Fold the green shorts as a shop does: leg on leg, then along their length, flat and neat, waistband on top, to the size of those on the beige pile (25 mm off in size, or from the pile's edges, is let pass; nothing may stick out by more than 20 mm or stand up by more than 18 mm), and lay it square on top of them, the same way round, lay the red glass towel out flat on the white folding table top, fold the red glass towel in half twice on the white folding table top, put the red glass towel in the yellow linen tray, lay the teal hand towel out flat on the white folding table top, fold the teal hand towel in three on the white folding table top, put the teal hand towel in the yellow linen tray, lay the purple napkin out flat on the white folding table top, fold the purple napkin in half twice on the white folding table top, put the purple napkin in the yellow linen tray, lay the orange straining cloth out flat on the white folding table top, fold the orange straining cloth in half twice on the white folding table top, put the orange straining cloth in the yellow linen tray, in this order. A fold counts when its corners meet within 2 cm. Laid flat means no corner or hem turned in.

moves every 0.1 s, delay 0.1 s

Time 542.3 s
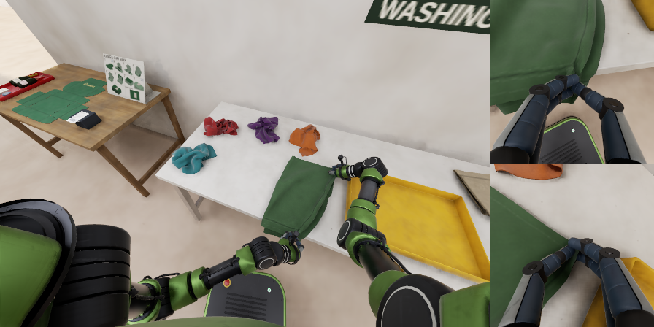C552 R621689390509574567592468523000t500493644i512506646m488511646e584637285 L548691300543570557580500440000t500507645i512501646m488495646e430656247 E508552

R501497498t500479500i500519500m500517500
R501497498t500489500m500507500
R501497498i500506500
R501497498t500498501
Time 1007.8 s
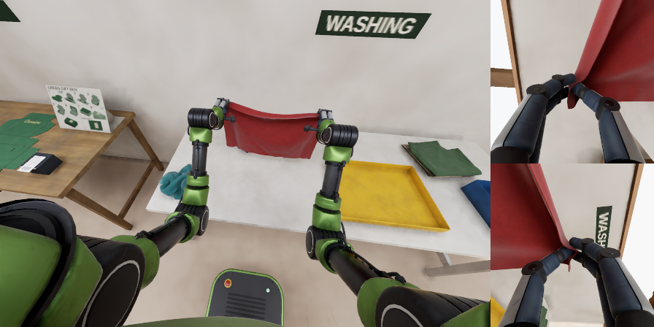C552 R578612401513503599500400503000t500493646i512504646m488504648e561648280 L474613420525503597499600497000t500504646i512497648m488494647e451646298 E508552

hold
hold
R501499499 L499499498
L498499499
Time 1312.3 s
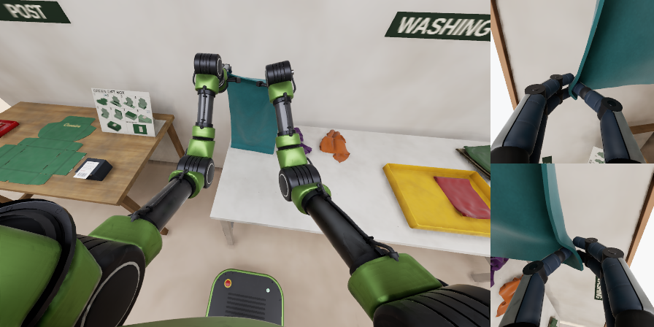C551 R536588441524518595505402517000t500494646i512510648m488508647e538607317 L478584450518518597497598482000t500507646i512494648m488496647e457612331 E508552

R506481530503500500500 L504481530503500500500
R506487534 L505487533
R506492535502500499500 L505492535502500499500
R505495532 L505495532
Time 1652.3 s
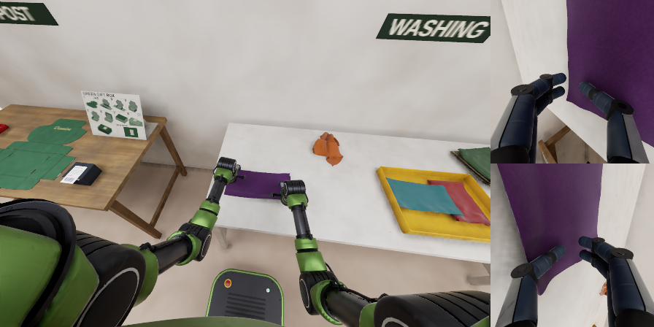C552 R551707367499569572500428569020t500481645i512518647m488518647e557657252 L488707396521569569479572434020t500520646i512482646m488482646e457651286 E508552

R500500499 L500500499
R500501499 L500501499
R500502499 L500502500
R500502499
hold
L500500499
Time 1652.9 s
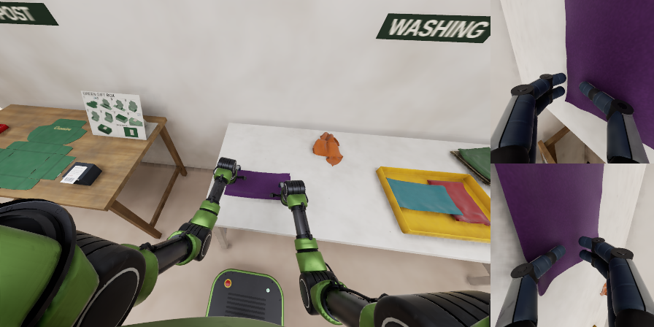C552 R551708367499569572500428569020t500481645i512518647m488518647e557657252 L488708396521569569479572434020t500519646i512482646m488482646e457651286 E508552

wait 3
R500500500
R500501500 L500500499
L500501499
R500501499
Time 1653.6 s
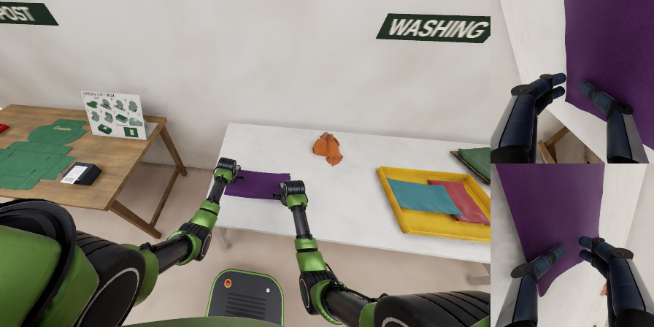C552 R551708367499569572500428569020t500481645i512518647m488518647e557657253 L488708396521569569479572434020t500519645i512482646m488482646e457651286 E508552

L500501499t500501500
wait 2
Rt500499501
Lt500503501
Rt500498501
R500500501 L500500498t500504501
R501501502500499500500 L499500495500501500500
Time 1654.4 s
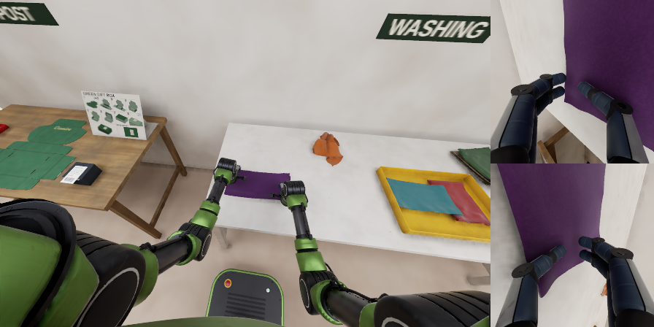C552 R551708367499569572500428569019t500482645i512518647m488518647e557657253 L488709396521569569479572434018t500518645i512482646m488482646e457651286 E508552

R502501504500498500500 L498500491500502500500t500504501
R503501505t500497501 L497500488500502500500t500504501
R504501506500498499500 L497501486500503500500t500504501
R504501506500497499500 L496501486500503500500t500505501
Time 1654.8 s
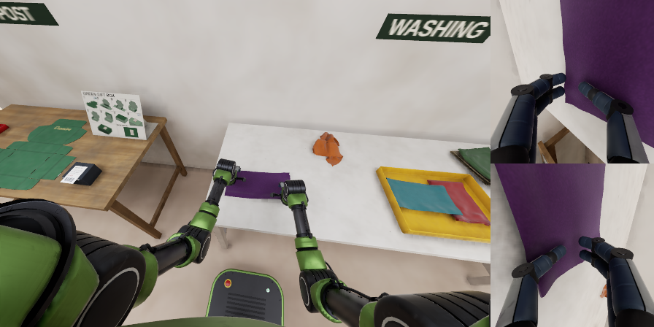C552 R552709368498569572498428569019t500482645i512518647m488518647e557657254 L487708394522569568478572434019t500518645i512482646m488482646e457652284 E508552

R503501506t500496501 L496501486500503500500
R503501506500497500500 L496501486500503500500t500505502
R502501506 L497501485
R502501507500498500500t500495501 L497501485500503500500
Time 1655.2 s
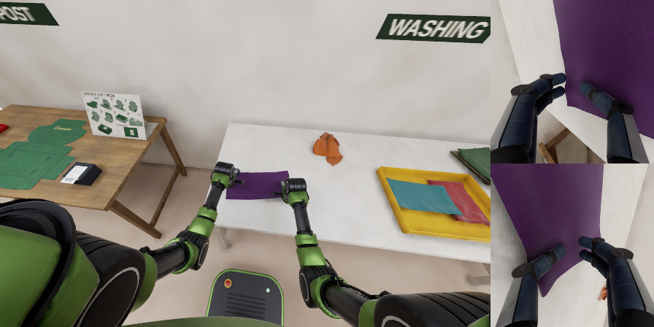C552 R553709371496569572496428569019t500482645i512518647m488518647e557656256 L486708390525569568476572435019t500519645i512482646m488482646e455654279 E508552

R502501507500498500500 L497501485
R502501507500498500500 L497501486500503500500
R501501506500497500500 L498501486500503500500t500506501
R501501506 L498501486
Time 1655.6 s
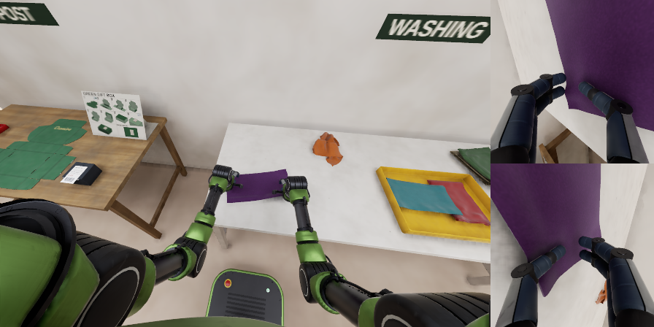C552 R554708373494569572494428569020t500481645i512518647m488518647e557656259 L485708385527569567474572436019t500519646i512482646m488482646e454655275 E508552

R501501507500498500500t500495501 L498501485499503500500
R501501507500498500500 L498501485
R501502507500497500500 L499501485500503501500
R500502507 L499501485500503501500
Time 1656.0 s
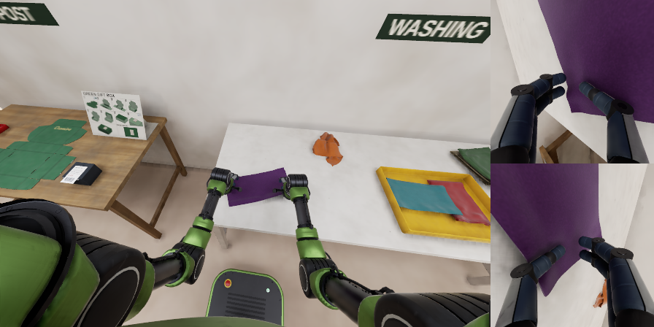C552 R554708376492569572492428569020t500481645i512518647m488518647e557655262 L485708380529569566472572437020t500519645i512482646m488482646e453656271 E508552

R500501507500498500500 L499501485500503500500
R499501506500498500500 L499502485500503500500t500505502
R499502506500498500500 L500502486
R499502507500498500500t500495502 L500501485500503500500
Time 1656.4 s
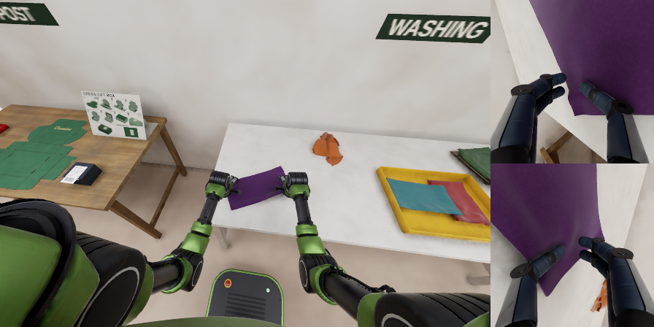C552 R554708379490569571490428569020t500481645i512518647m488518647e557654264 L485708376531569565469572438020t500519645i512482646m488482646e452657266 E508552

R499501507500498500500 L501501485
R499502507500497500500 L501501485500503500500
R498502507 L502502485500503500500
R498502507500498500500 L502502485500503500500
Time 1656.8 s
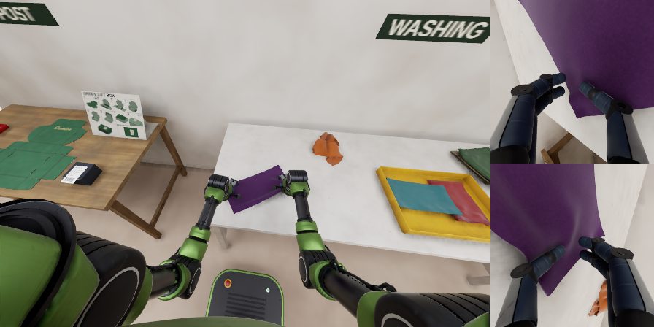C552 R553708381488570571489428569020t500481645i512518647m488518647e558653267 L485708371533569564468572439020t500519646i512482646m488482646e451658262 E508552

R498502507500498500500 L502502485499503500500
R497502507500498500500 L502502486499503500500t500506501
R497502507500498500500 L502502486
R497502507500498500500 L502502486500502500500
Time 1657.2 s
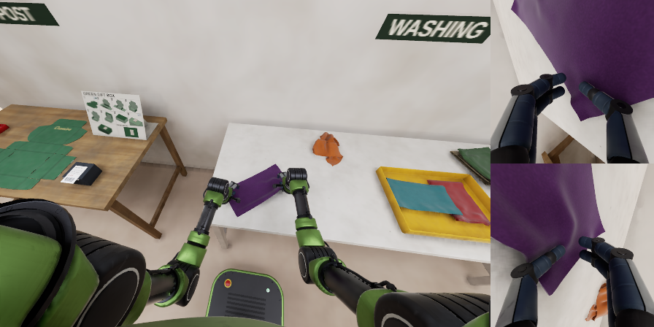C552 R552708384486569571487428568020t500481645i512518647m488518647e558652270 L486708366535569563466572440020t500519646i512482646m488482646e450658258 E508552

R497502506500498500500t500495502 L502502487500502500500
R497502504500498500500 L502501490500502500500t500507501
hold
hold
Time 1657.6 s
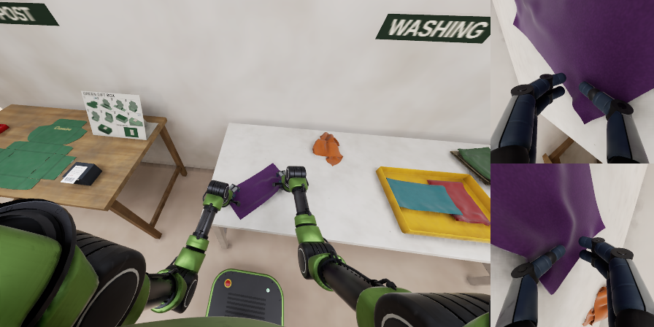C552 R551708386485570570485428568020t500481646i512518647m488518647e557651273 L487708362537569562464572441020t500519645i512482646m488482646e449658255 E508552

hold
hold
R500501501 L500501496500501500500t500506502
R499501502501499500500 L500501494
R498502504 L501501491499502500500
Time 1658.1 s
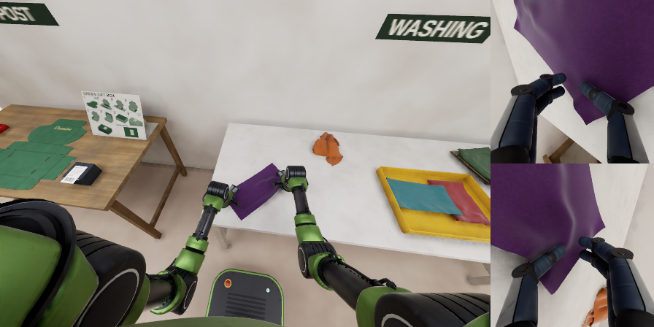C552 R551708386484570570485428568020t500481646i512518647m488518647e557651273 L487708361537569562464572441020t500519645i512482646m488482646e449658254 E508552

R497503506501498500500t500495501 L502502488499503500500
R496503507500498500500 L503502486499504501500
R495503507500498500500 L503502486
R495503507500498500500t500494501 L504501486500503500500
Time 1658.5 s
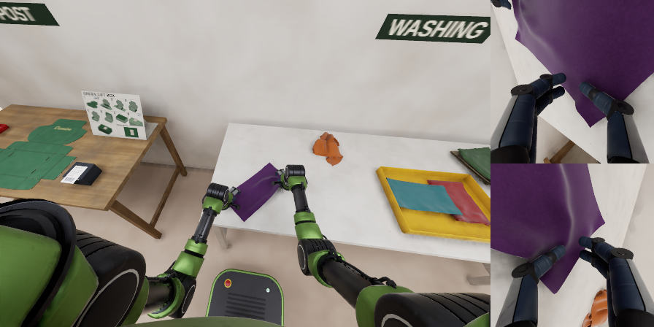C552 R550708389483569570483428567019t500481646i512518647m488518647e557650275 L488708358539570560461572442020t500519645i512482646m488482646e448658252 E508552

R494502507500497500500 L505501487500503500500
R494502507500497500500 L505502487500503500500
R493502506500497500500 L506502487500503500500
R493502506t500494501 L506502487500503500500
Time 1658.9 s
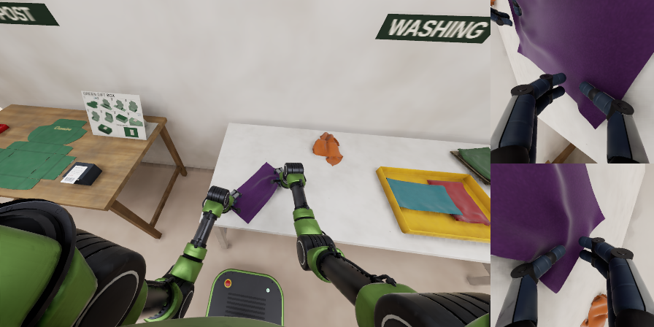C552 R548708391480569570481428566020t500481645i512518647m488518647e557649278 L489708354541570559459572443020t500519645i512482646m488482646e447658249 E508552

R492502506500498500500 L507502487499503500500
R492502506500498500500 L506502487499503500500
R492503506500497500500t500494502 L506501487500503500500
R492503506500497500500 L507501487500503500500
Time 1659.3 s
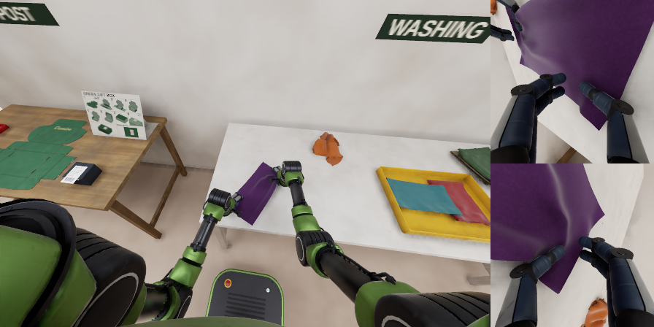C552 R545708394479569569479428566020t500481645i512518647m488518647e556647281 L492708350543570557458571444020t500519645i512482646m488482646e446658246 E508552

R492503506500497500500 L508501488500503500500
R492503506 L508501488500503500500
R491503505500498500500 L508502488500503500500
R490502505500497501500 L508502488500503500500
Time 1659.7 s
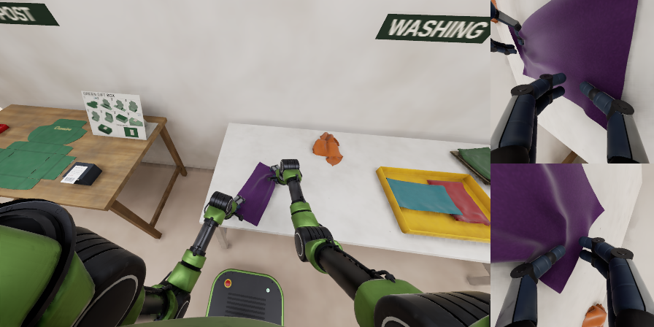C552 R543708396477569568477428565020t500481645i512518647m488518647e556646284 L494708346545570556456572446021t500520646i512482646m488482646e445658244 E508552

R490502504 L508502489499503500500
R490503504500497500500t500494502 L508502489499503500500t500505502
R490503504500497500500 L509502489500504500500
R489503504 L510502489
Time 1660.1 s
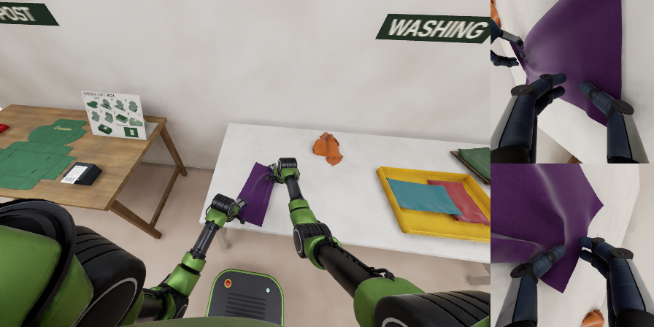C552 R539708398474569568475428564020t500481645i512518647m488518647e555644286 L497708342546570554454571447020t500519646i512482646m488482646e444658242 E508552

R489503504500498500500 L510501489500503499500
R489503504500497500500 L510501490499503499500
R489503503500497500500 L510501490499504500500t500505501
R488502503500497500500t500493502 L511502491
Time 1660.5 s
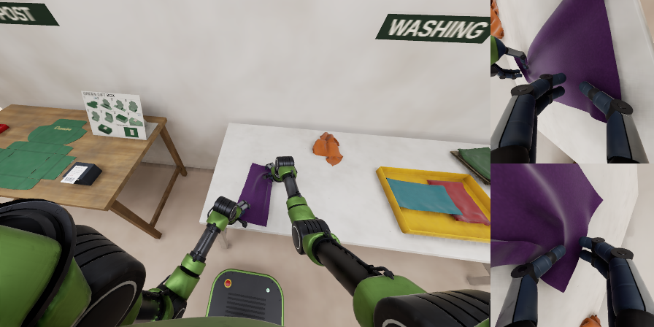C552 R536708400472569567473428564020t500481645i512518647m488518647e554643288 L501708339549570552452572449020t500519646i512482646m488482646e443658241 E508552

R488503502 L511502491500503500500
R490503502500498500500 L509502493500503500500
R492503501 L507502494
Lt500506501
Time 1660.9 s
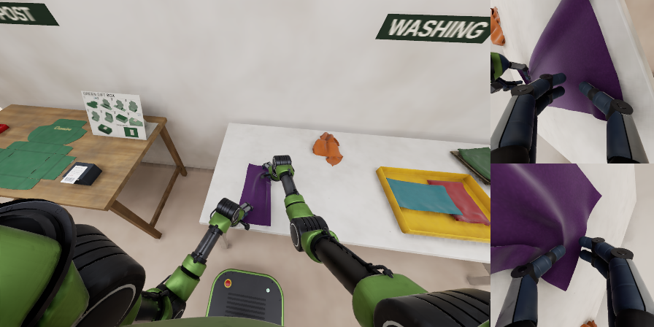C552 R532708401471569566471428563020t500481645i512518647m488518647e552641290 L504708336550570551450571451019t500519646i512482646m488482646e442657241 E508552

R498503499500499501500
R499503499 L501501499
hold
hold
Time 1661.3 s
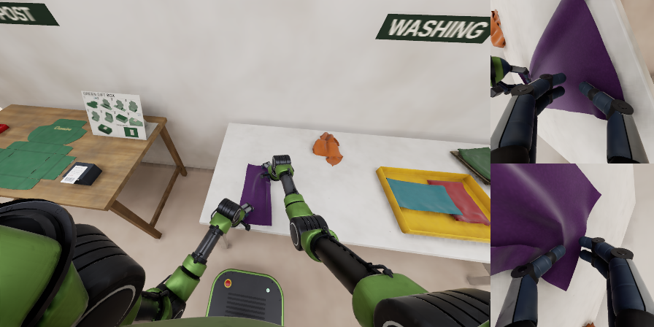C552 R531708401470569566471428563020t500481645i512518647m488518647e552641291 L505708336551570550450571451020t500519645i512482646m488482646e442657241 E508552

hold
R500502499500498500500
R500501498500496500500
R500501498500493500500
R501501498500492500500t500493502
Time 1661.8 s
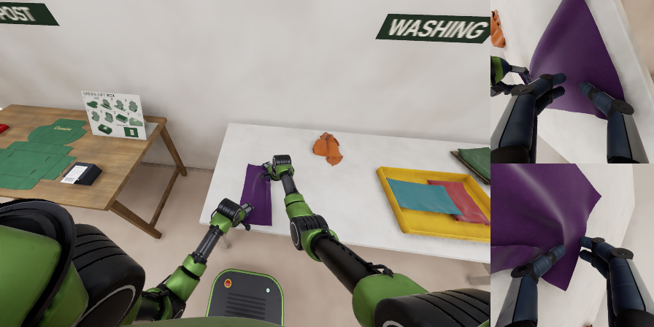C552 R531708401468569565469428562020t500481646i512518647m488518647e552641291 L505708336551570550450571451020t500519645i512482646m488482646e442657241 E508552

R501501498500490500500
R501501498500489500500t500494502
R501501498499489500500
R502502498499489500500
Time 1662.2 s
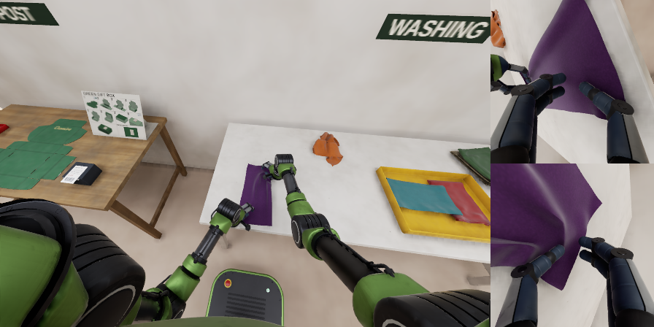C552 R531708400460569561462428557021t500480646i512518647m488518647e553640292 L505708335551570550450571451020t500519645i512482646m488482646e442657241 E508552

R502502498499489500500 Lt500506502
R502502498500489500500t500495501
R501501499500489500500t500495501
R501501499500489500500
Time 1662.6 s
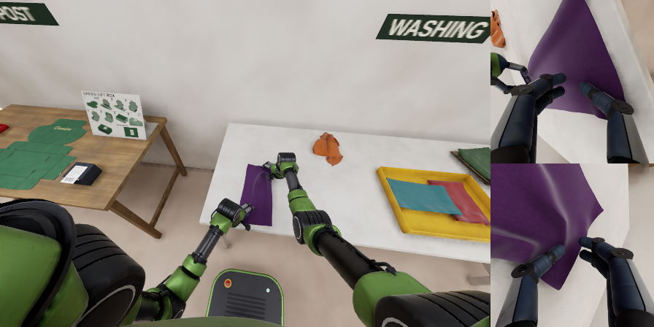C552 R531708400453569555455428552021t500480646i512518647m488518647e554638294 L505708335551570550450571451020t500519646i512482646m488482646e442657241 E508552

R501501498500489500500
R502501498500489500500
R502502498500489500500t500496501
R502502498500489500500t500496500
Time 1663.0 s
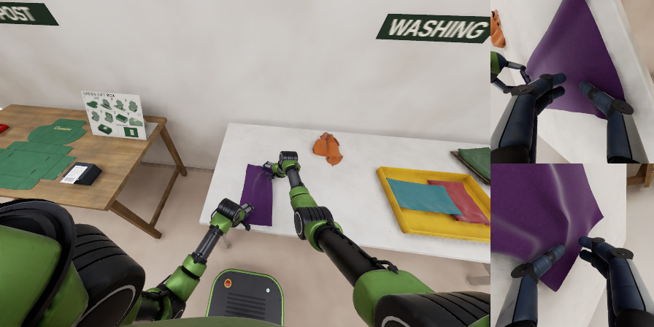C552 R531708400446569548448428546021t500480646i512518647m488518647e555636297 L505708335551570550450571451020t500519646i512482646m488482646e442657241 E508552

R502502498500489500500
R502501499500489500500t500496500
R502501499500491500500
R502501498500493500500
